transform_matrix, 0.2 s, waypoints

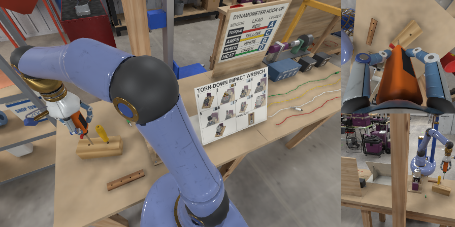R 440 286 271, 1 1 -100, 100 -3 1, 40, tips 0 -25 145, 24 13 145, -28 17 146. Base. Camera 11 121 732, 59 -25 -77, -39 -92 0
matrix: 0.034 0.999 0.005 0.440 0.999 -0.034 0.006 0.286 0.007 0.005 -1.000 0.271; gripper: 0.040; thumb: 0.000 -0.025 0.145; index: 0.024 0.013 0.145; middle: -0.028 0.017 0.146
base: 0.000 0.000 0.000

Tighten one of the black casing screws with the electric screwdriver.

matrix: 0.034 0.999 -0.002 0.405 0.999 -0.034 0.002 0.231 0.002 -0.002 -1.000 0.276; gripper: 0.026; thumb: 0.000 0.005 0.128; index: -0.016 -0.006 0.117; middle: 0.012 -0.008 0.118
